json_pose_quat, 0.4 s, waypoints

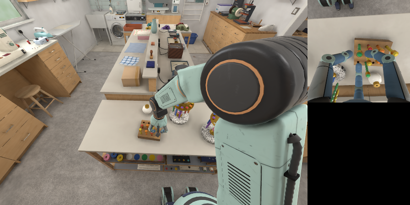R 370 181 133, 0 0 -100, 58 82 0, 35, tips 0 -26 147, 22 13 146, -22 13 146. Base. Camera 51 210 742, 66 0 -75, 0 -100 0
{"arm": {"position": [0.370, 0.181, 0.133], "rotation": [0.002, 0.303, 0.953, 0.000], "gripper": 0.035, "thumb": [0.000, -0.026, 0.147], "index": [0.022, 0.013, 0.146], "middle": [-0.022, 0.013, 0.146]}, "base": [0.000, 0.000, 0.000]}

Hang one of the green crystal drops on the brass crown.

{"arm": {"position": [0.369, 0.182, 0.123], "rotation": [0.003, 0.309, 0.951, 0.000], "gripper": 0.026, "thumb": [0.000, -0.020, 0.146], "index": [0.018, 0.011, 0.146], "middle": [-0.018, 0.010, 0.146]}, "base": [0.000, 0.001, 0.000]}
